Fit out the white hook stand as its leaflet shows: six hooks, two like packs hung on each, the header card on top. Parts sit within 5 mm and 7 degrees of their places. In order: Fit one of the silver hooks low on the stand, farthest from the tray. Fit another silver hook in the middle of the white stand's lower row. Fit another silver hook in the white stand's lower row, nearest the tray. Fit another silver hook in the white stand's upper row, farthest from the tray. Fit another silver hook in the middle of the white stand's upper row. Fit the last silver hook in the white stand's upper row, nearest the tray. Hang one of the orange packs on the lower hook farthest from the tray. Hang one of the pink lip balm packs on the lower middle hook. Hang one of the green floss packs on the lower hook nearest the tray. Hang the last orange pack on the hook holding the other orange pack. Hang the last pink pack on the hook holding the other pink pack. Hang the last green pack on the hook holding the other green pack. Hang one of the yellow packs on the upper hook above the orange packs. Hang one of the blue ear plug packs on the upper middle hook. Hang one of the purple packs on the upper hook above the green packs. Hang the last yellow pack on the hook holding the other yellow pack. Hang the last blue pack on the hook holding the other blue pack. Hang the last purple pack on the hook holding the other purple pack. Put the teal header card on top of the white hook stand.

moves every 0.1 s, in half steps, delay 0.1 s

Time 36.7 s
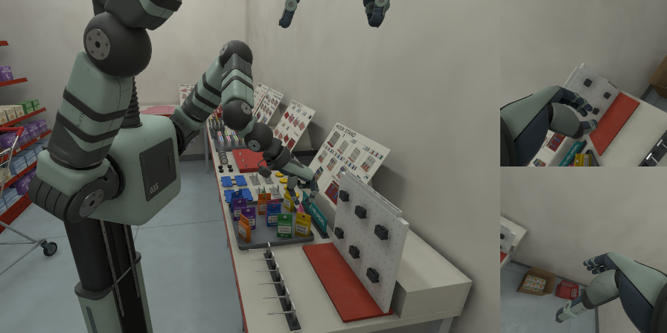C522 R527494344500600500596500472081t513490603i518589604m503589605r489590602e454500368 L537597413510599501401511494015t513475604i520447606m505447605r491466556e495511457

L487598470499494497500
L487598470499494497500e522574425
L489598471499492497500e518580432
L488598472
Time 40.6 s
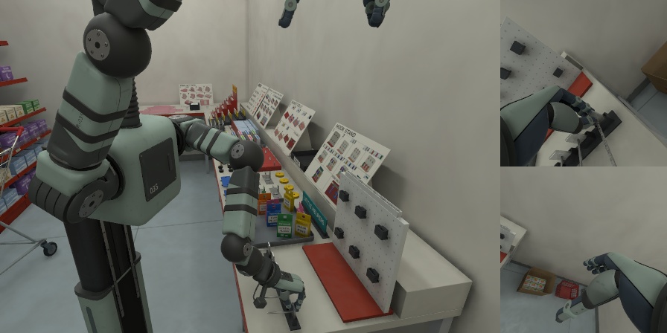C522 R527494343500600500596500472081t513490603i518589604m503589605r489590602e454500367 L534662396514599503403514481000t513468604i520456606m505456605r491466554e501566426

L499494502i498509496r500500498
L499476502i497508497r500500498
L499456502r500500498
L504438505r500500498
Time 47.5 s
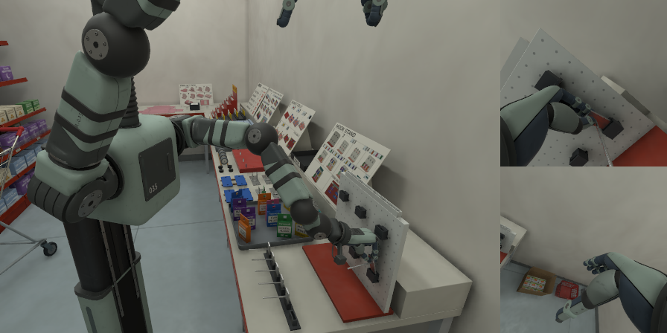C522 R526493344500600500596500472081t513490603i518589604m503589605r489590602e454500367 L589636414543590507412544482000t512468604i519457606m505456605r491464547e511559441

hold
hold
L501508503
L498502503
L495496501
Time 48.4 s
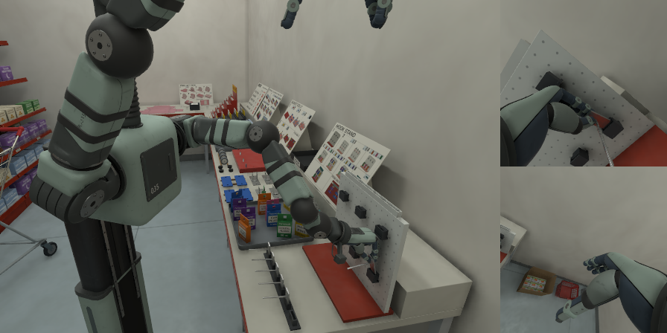C522 R527494343500600500596500472081t513490603i518589604m503589605r489590602e454500367 L588635414542590507412543482000t512468604i519457606m505456606r491464547e511557441

hold
L498500503494500503500t503486495i498509496m500508495
L497504505489502507500
L499504506
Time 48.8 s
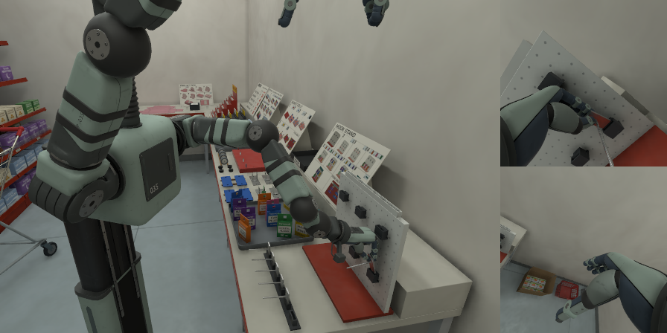C522 R527494343500600500596500472081t513490603i518589604m503589605r489590602e454500367 L588635414541591504411541481000t512468604i520457606m505456605r491464547e512555443

L500502504496500502500
L501502503
L501504503
L501506503
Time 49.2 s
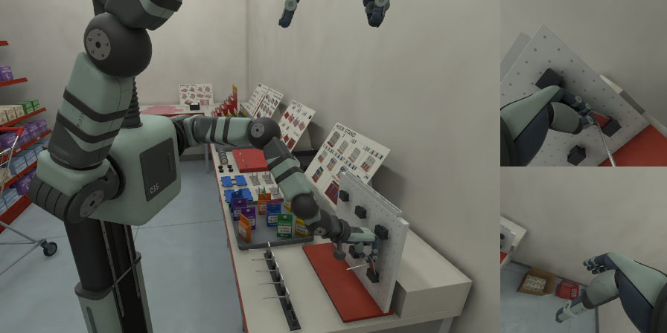C522 R527493344500600500596500472081t513490603i518589604m503589605r489590602e454500368 L588636415540592502410539480000t513468604i520457606m506456605r491464547e512556444

L501506503
L501506503
L501506503
L501510503
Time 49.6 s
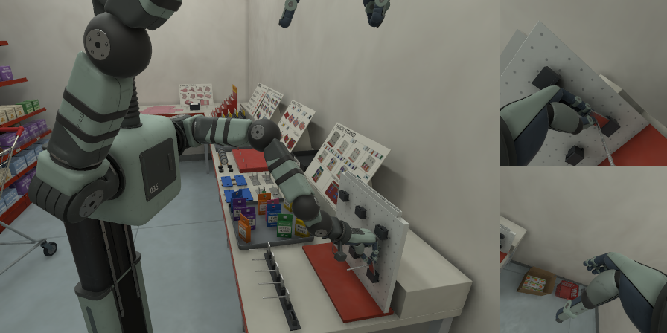C522 R527493344500600500596500472081t513490603i518589604m503589605r489590602e454500367 L588637415540592501410539480000t513468604i520457606m506457605r491464547e512557443

L502512504
hold
hold
hold
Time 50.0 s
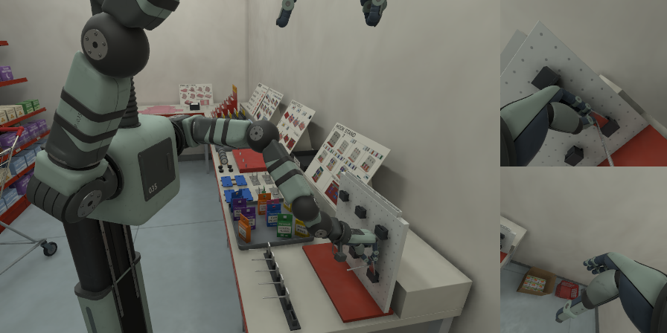C522 R526493343500600500596500472081t513490603i518589604m503589605r489590602e455500367 L589637414540592501410540480000t513468604i520457606m506457605r491464547e512558443

L501500503500500500500
hold
Li498508497m499507497
L501502503
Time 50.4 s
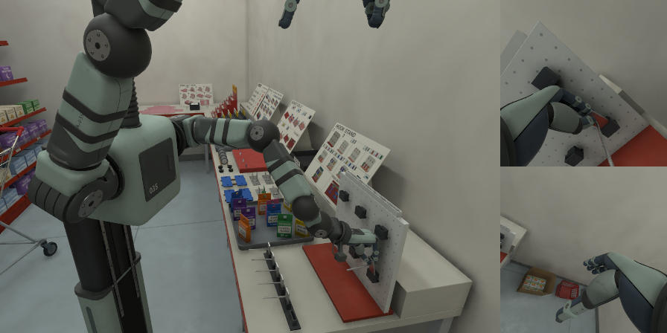C522 R527494343500600500596500472081t513490603i518589604m503589605r489590602e455500367 L589637414540591501411540480000t513468604i520457606m506457605r491464547e512557443

L499498502
hold
hold
hold
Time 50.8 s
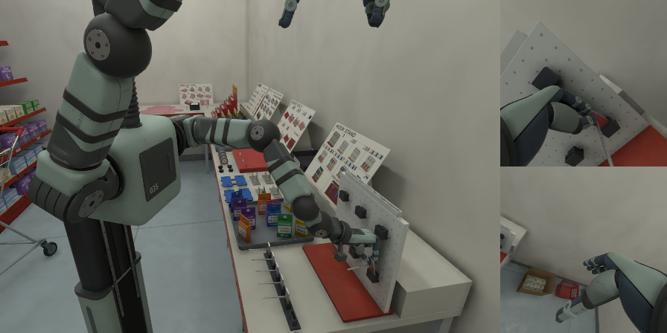C522 R527494344500600500596500472081t513490603i518589604m503589605r489590602e454500367 L589637414540592501410540480000t513468604i520457606m507457605r491464547e512557443

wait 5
Lt502491497i499505498m499505497
Lt500498500i500501500m500501500
Lt500501500i500499500m500499500
hold
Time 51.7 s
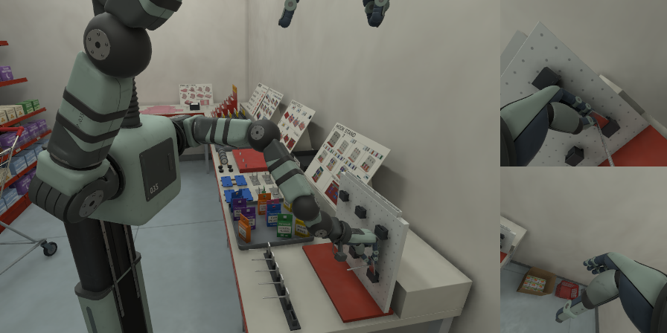C522 R527493344500600500596500472081t513490603i518589604m503589605r489590602e454500367 L589637414540592501410540480001t513470605i520456606m507456606r491464547e512557443

Lt500500499i500498500m500499499
Lt500500499i500495501m500498500
Lt500502500i501492501m500495500
L499498502t500502500i501491501m500494501
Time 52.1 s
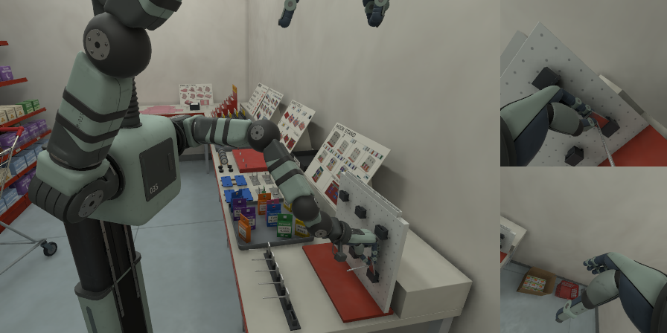C522 R527493344500600500596500472081t513490603i518589604m503589605r489590602e454500367 L588637414540592501410540480003t512472604i519455606m506456605r491464547e512557443

Lt500502500i501493500
Li500496500m501494501
Lt501502500i500500499
Li500502499m501494501
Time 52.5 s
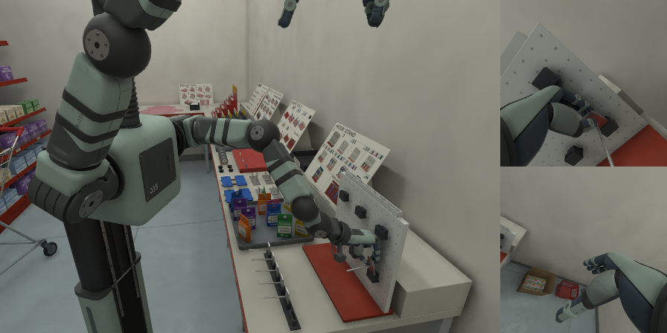C522 R527493343500600500596500472081t513490603i518589604m503589605r489590602e454500367 L588637414540592501410540480008t513473604i520451606m506454604r491464547e512557443

Lt500502500m501494501
Lm501494501
L504498505502500497500
L506500506506500485500t500502501i500499500m500494502r500502504
L506500506509500475500t500498501m499496502r500503508
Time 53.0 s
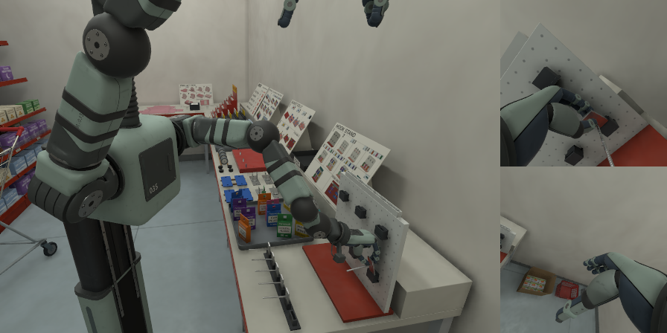C522 R527493344500600500596500472081t513490603i518589604m503589605r489590602e454500367 L588637414545589503412544481008t513473604i520452606m506453604r491464548e512558442

L505498507511498472500t500497499i500501499m499500500
L504496505511498472500t499498500i500499500m499499500
L501492503510500471500t499499500i500499500e491546488
L499490502509500473500e492546493
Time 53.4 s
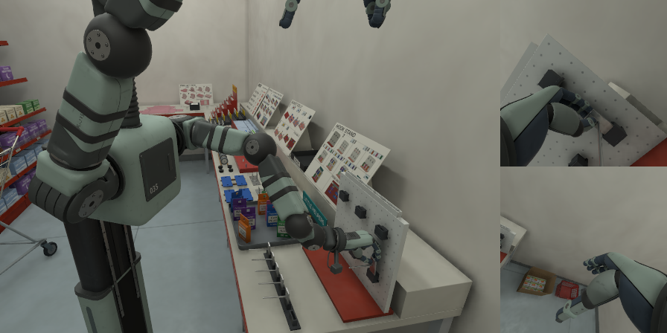C522 R527494343500600500596500472081t513490603i518589604m503589605r489590602e455500367 L590636414562578510424562484007t513471604i520451605m505454604r491467555e509566437

L502490504507500479500m500496501
L496488502505500487500t500499500
L484484500500500500500m500494502
L470484496496500514500
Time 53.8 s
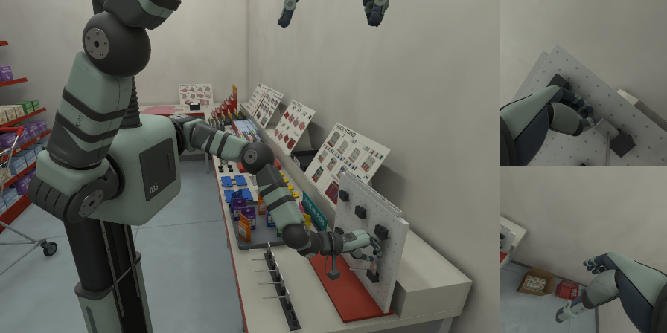C522 R527493344500600500596500472081t513490603i518589604m503589605r489590602e454500368 L589634414568572513429570487007t513470604i520451605m505450605r491467555e508569436

L452486495495500525500m500500501
L434496494495500529500m500502500
L419510497495500532500
L410526497494500534500
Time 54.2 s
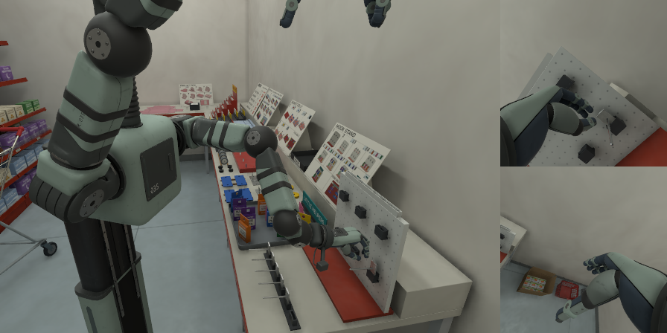C522 R527493344500600500596500472081t513490603i518589604m503589605r489590602e454500368 L575634413553585510417553484007t513470604i520451605m505450606r491467555e510557439

L408532496494500531500e499480502
L408532496495500529500
L406532495496500528500
L408532496497500526500
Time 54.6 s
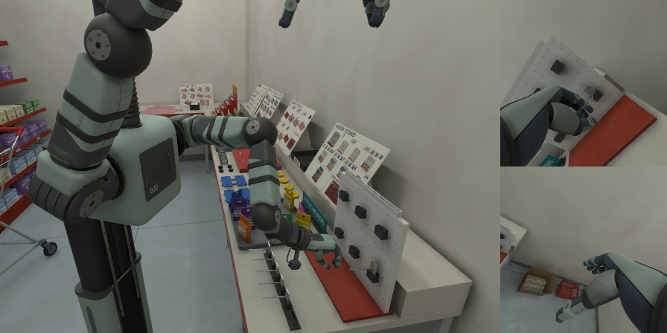C522 R527494343500600500596500472081t513490603i518589604m503589605r489590602e454500367 L555641411533594506407534483007t513470604i520451605m505451606r491467555e510554439

L408532496496502523500e493498489
L410532497497500521500e488498481
L419534497498500520500e483500474
L437536496498500515500
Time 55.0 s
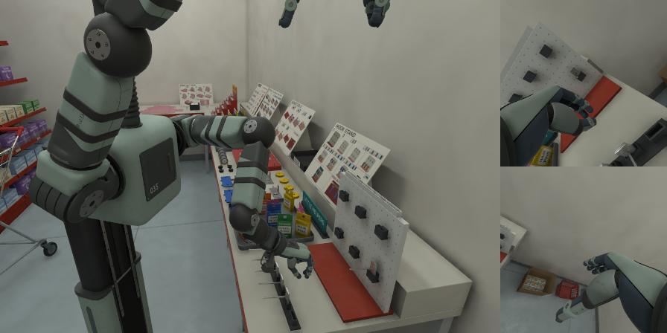C522 R527493344500600500596500472081t513490603i518589604m503589605r489590602e454500367 L536649410518598503403518483007t513470604i520451605m505451606r491467555e507554435

L463536500
L483530502498500503500
L495516501
hold
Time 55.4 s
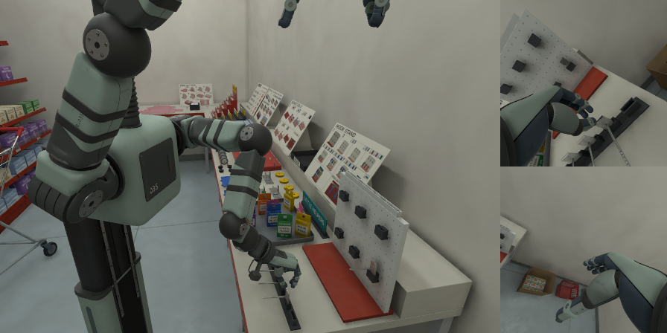C522 R527494343500600500596500472081t513490603i518589604m503589605r489590602e454500367 L531655409514599502403514483007t513470604i520451605m505451606r491467555e506557434

hold
hold
L496512502500498500500t500503500i500497500m500497500
L499526502t500504500i500496500m500496500
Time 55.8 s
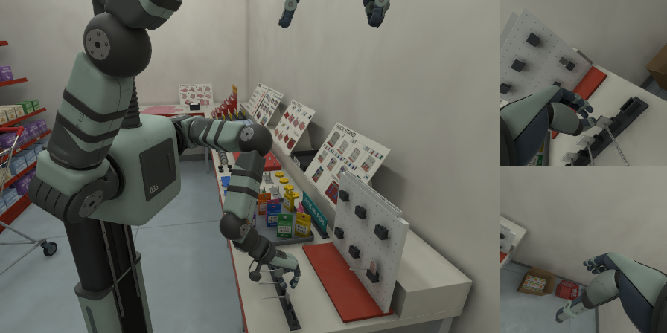C522 R527493344500600500596500472081t513490603i518589604m503589605r489590602e454500367 L531656410514599502403514482008t513471604i520450605m505450606r491467555e506558433

L499530502500498500500
L499526502
L497516501
hold
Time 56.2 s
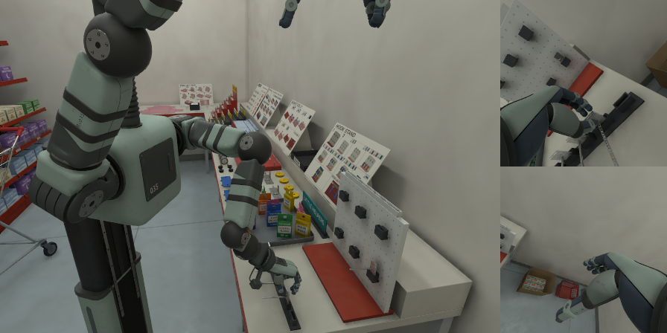C522 R527494343500600500596500472081t513490603i518589604m503589605r489590602e454500367 L531662409514599503403514481015t513474604i520447605m505447606r491467555e505563432

L498498503
hold
Lt500499500i500502500m500503500
Lt500495500i500505500m500506500
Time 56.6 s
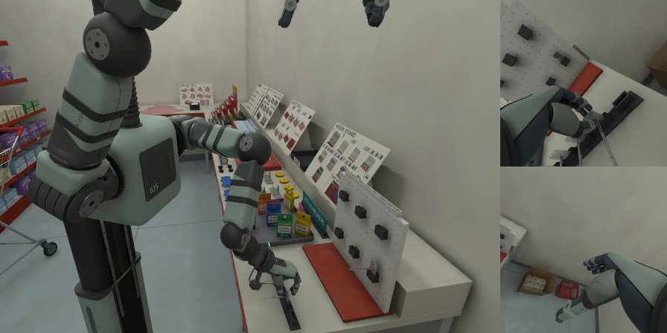C522 R527494344500600500596500472081t513490603i518589604m503589605r489590602e454500367 L531662410514599502403514481014t513474604i520447605m505447606r491467555e506563432

Li500506500
Lt500496500i500506499m500506499
Lt500496500i500506499m500506499
Lt500496500i500505500m500505500
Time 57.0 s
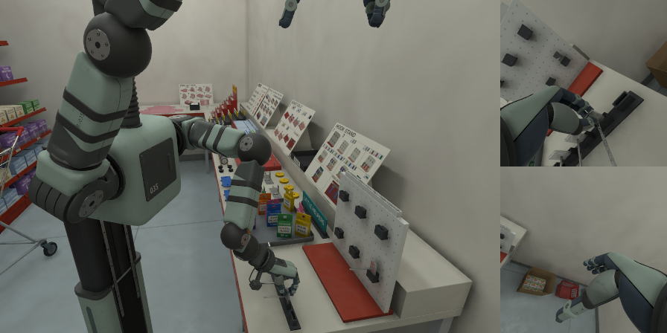C522 R527494343500600500596500472081t513490603i518589604m503589605r489590602e454500367 L531662410514599502403514481003t513470605i520455605m505455605r491467555e506563432

Lt500498499i499500500m500500499
Lt501493497i499501499m500502498r500500499
Lt501487495i499504497m500504497r500500497
Lt501487495i499506497m500506497
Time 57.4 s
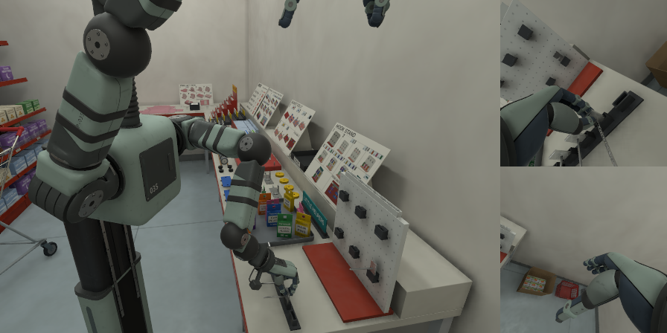C522 R527494343500600500596500472081t513490603i518589604m503589605r489590602e454500367 L531662410514599502403514481000t513468604i520455605m505455605r491467554e506563432

hold
Lr500500498
Lm499506497r500500498
Lr500500498
Lr500499498
L499494502
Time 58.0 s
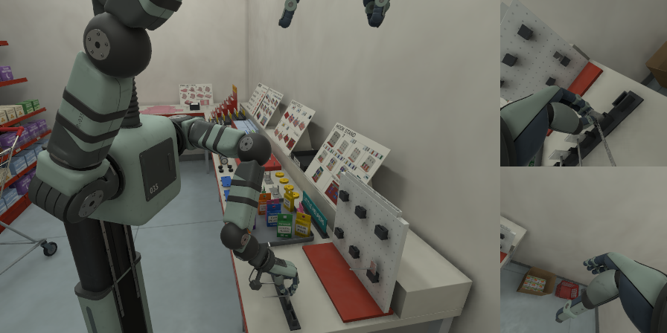C522 R527494343500600500596500472081t513490603i518589604m503589605r489590602e454500367 L531662410514599503403514481000t513467604i520455605m506455605r491466550e506563432

L499476502
L501454503r500499498
L506434506
L516424512501500498500
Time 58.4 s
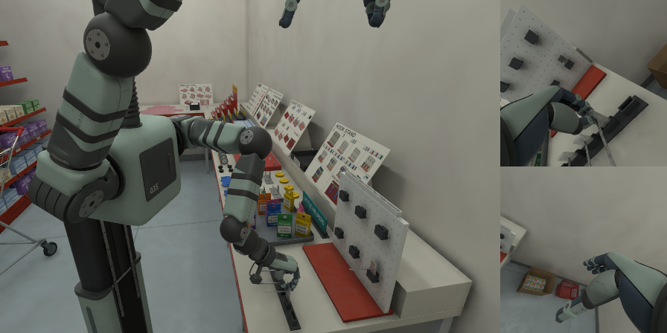C522 R527494343500600500596500472081t513490603i518589604m503589605r489590602e454500367 L532653410514599502403514481000t513467604i520455605m506455605r491465548e506556434

L540428530502500492500
L562442549504502486500
L573454558504502481500
L577462563504502481500
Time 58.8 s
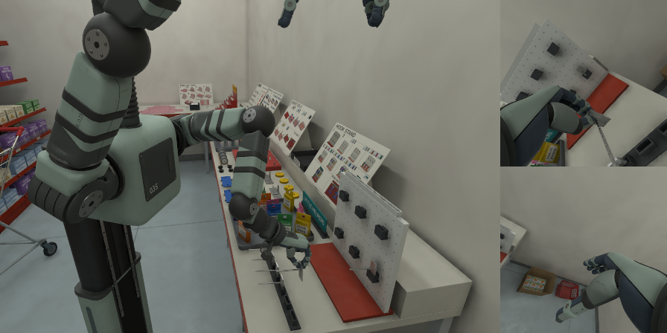C522 R527494343500600500596500472081t513490603i518589604m503589605r489590602e454500367 L544640418523597505404523483000t513467604i520455605m506455605r491465547e509545442

L577464563504502481500
L577464563502502480500e518484552
L579468559502502480500e518490552
L579478555503502483500
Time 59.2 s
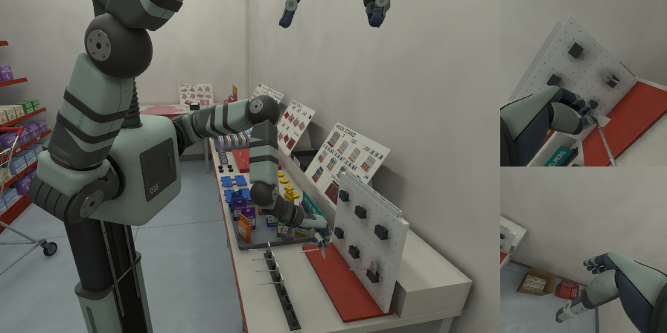C522 R527494344500600500596500472081t513490603i518589604m503589605r489590602e455501367 L562633431536593506408536485000t513467604i520455605m506455605r491465547e513541452

L579488543503502488500
L575498534502502492500
L562504524
L543504513499500497500
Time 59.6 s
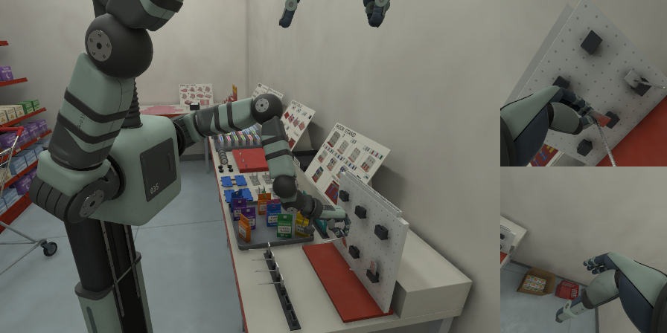C522 R527494344500600500596500472081t513490603i518589604m503589605r489590602e455500367 L578632439542591508410542487000t513467604i520455605m506455605r491465547e515542459

L520502505
hold
L497498501
hold
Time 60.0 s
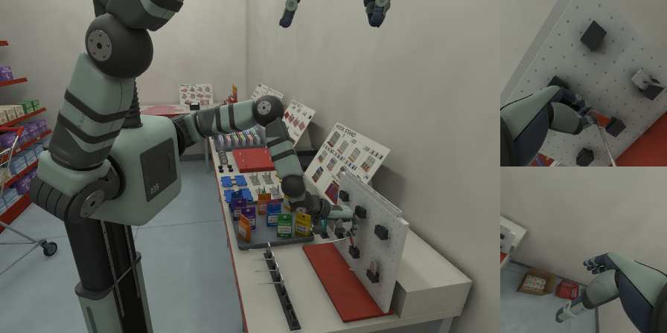C522 R527493344500600500596500472081t513490603i518589604m503589605r489590602e454500367 L581633440542590507411543486000t513467604i520455605m506455605r491465547e516543459

hold
hold
hold
L496500500
hold
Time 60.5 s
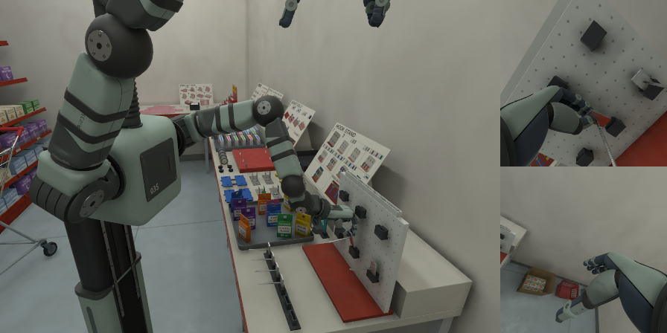C522 R527494344500600500596500472081t513490603i518589604m503589605r489590602e454500367 L581633440542590507411543486000t513467604i520455605m506455605r491465547e516543459

hold
hold
L502502501499496502500
L506506501499492502500
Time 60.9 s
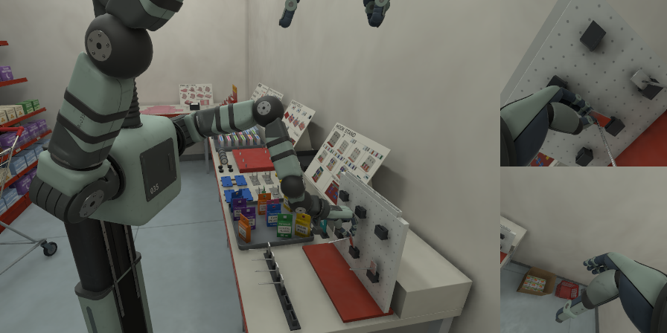C522 R527493344500600500596500472081t513490603i518589604m503589605r489590602e454500367 L581633440542591507411543485000t513467604i520455605m506455605r491465547e516544459

L503506502t502489496m499507497r500499499
L502504501
L500504500
L499506502
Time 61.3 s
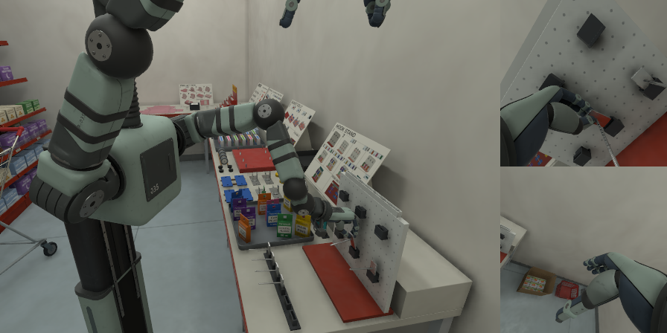C522 R527494344500600500596500472081t513490603i518589604m503589605r489590602e454500367 L582635440541591508411542483000t513467604i520455605m505456605r491464546e516546458

L501506503
L501506503
L499506502
L500506500
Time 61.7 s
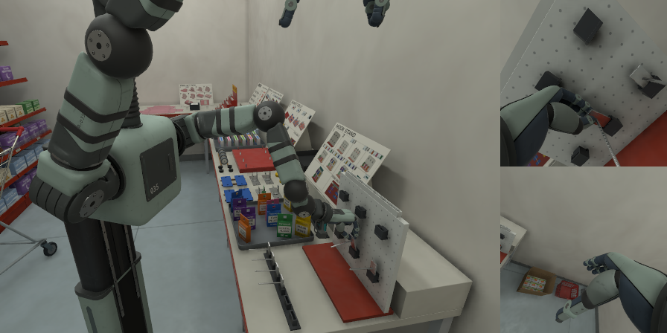C522 R527493344500600500596500472081t513490603i518589604m503589605r489590602e454500367 L583637440541591508411542483000t513467604i520455605m505456605r491464546e516547458

L500504500
L499504502
L499504502
hold
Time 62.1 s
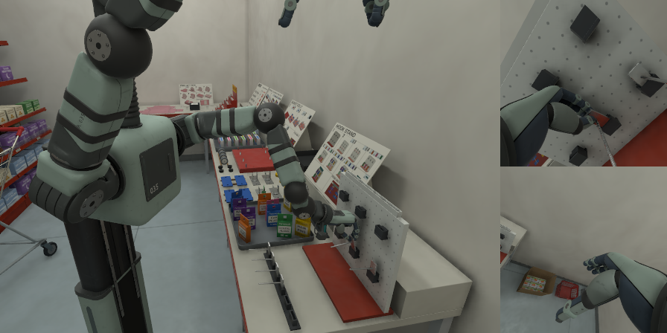C522 R527493344500600500596500472081t513490603i518589604m503589605r489590602e454500367 L583637440542591508411542483000t513467604i520455605m505456605r491464546e517548458

hold
Lt501494498i499503499m500503498
Lt500501500i500501500m500501500
Li500499500m500499500
hold
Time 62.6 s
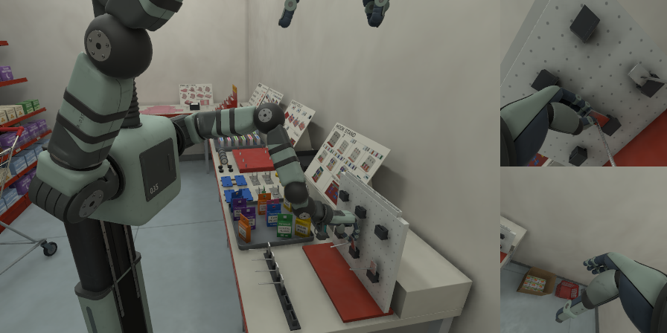C522 R527494344500600500596500472081t513490603i518589604m503589605r489590602e455500367 L583638440541591508411542483002t513469604i520455605m505455605r491464546e517548458

Lt500501500i500499500m500499500
Lt500501500i500499500
L499500502501500494500
L499496502503500483500
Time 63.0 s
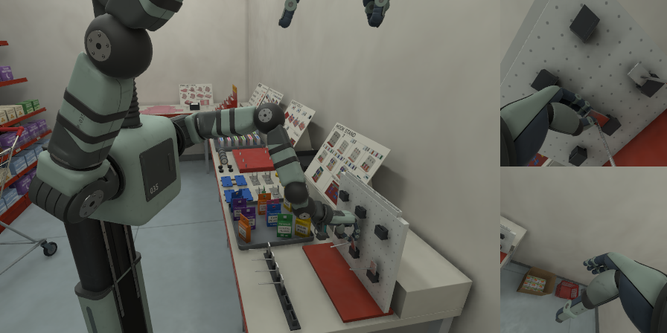C522 R527494344500600500596500472081t513490603i518589604m503589605r489590602e455500367 L583638440543590509412544483003t513469604i520453605m505454605r491464546e517549458

L499494502503500474500
L500492500504500472500t500501500
L502492501504500472500
L502492501505500471500
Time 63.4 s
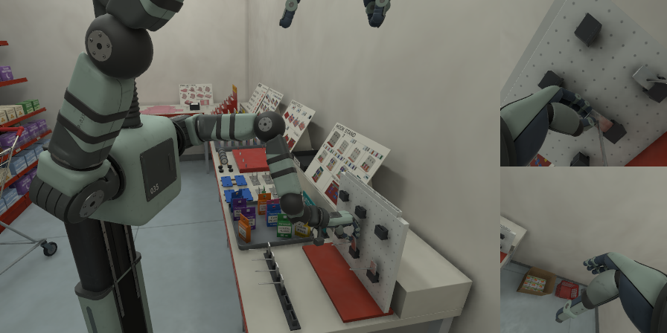C522 R527494344500600500596500472081t513490603i518589604m503589605r489590602e455500367 L584636440559580511421560485005t513471604i520453605m505454605r491464546e516555453

L502494501505500475500
L502494501504500481500t500499500m500499500r500500501
L496492500i500499500m500497500r500501504
L480486498500500504500
